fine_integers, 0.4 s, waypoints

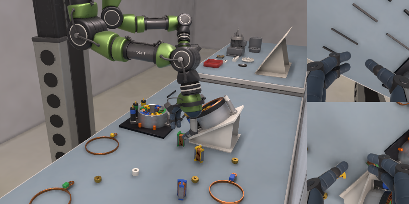R 439 -287 922, -24 24 -94, -67 66 34, 34, tips 0 -26 145, 12 25 146, -12 25 147. L 362 258 952, 0 0 -100, 22 -98 0, 26, tips 0 22 146, 12 -21 147, -12 -21 147. Base. Camera 555 -1118 1365, -22 90 -38, 97 24 0
43934,-28679,92187,11513,-27384,-4804,3413,0,-2610,14544,1151,2518,14640,-1151,2506,14653,36164,25806,95179,31206,3434,26,2575,0,2213,14551,1151,-2083,14674,-1152,-2063,14660,0,0,0

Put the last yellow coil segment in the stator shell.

44131,-28550,92105,11485,-27339,-4807,3400,0,-2530,14538,1151,2449,14632,-1151,2517,14647,36372,25924,95051,31195,3431,-54,2566,0,2206,14555,1152,-2094,14710,-1152,-2070,14716,6564,1805,-6
